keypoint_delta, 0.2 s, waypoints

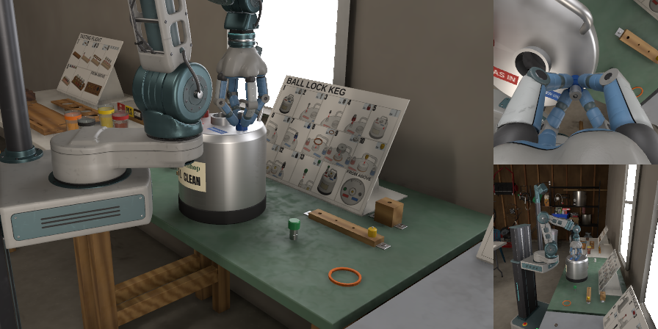R -9 311 1170, 1 100 -1, 40 -1 -92, 17, tips 0 -19 156, 18 0 157, 0 17 157, -18 0 157. Base. Camera 554, 0 34 94, 100 -1 0

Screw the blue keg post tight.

R500500501506500487493500514t500504499i492500497m500492497r508500497 B500500500
